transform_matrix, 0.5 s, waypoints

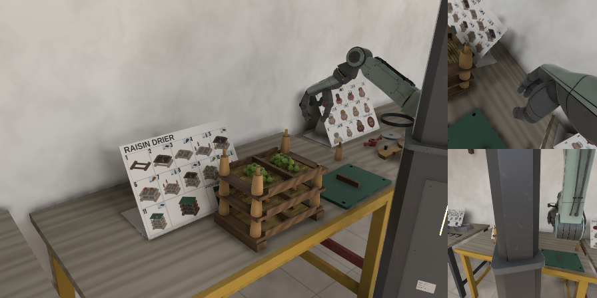R 238 433 264, -1 0 -100, 9 100 0, 38, tips 19 28 149, 31 85 150, 8 84 149, -13 48 80. Base. Camera -1239 168 782, 84 36 -41, 40 -92 1
matrix: -0.996 0.089 -0.008 0.238 0.089 0.996 0.004 0.433 0.008 0.003 -1.000 0.264; gripper: 0.038; thumb: 0.019 0.028 0.149; index: 0.031 0.085 0.150; middle: 0.008 0.084 0.149; ring: -0.013 0.048 0.080
base: 0.000 0.000 0.000

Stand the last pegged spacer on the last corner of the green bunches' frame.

matrix: -0.958 0.287 -0.003 0.397 0.287 0.958 0.000 0.382 0.003 -0.001 -1.000 0.173; middle: 0.008 0.085 0.149
